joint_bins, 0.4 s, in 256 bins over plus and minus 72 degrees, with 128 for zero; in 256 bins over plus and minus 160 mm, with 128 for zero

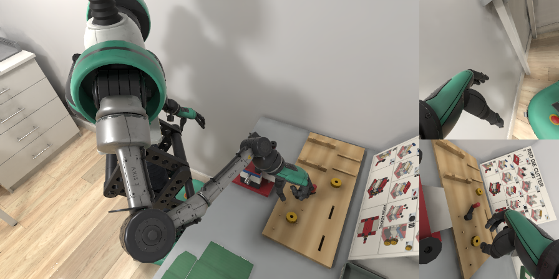R joints -10 58 -11 124 13 -72 42, 398 -359 879, -4 -30 -95, 99 -12 0, 35, tips 15 21 124, 23 71 125, 6 71 125, -9 40 66, -21 39 59. L joints -50 10 1 111 2 -22 8, 185 247 666, 0 0 -100, -100 0 0, 96, tips 15 12 123, 21 -106 124, 4 -106 125, -13 -107 122, -28 -104 102. Torso joints 333. Base. Camera 126 -722 1579, 10 69 -72, 97 -24 -9

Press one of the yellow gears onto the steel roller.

125 126 125 118 120 137 128 93 128 128 128 128 128 128 128 128 128 128 128 128 128 128 128 128 128 128 128 128 128 128 255 128 128 128 128 128 128 128 128 128 128 128 128 128 128 128 128 128 128 128
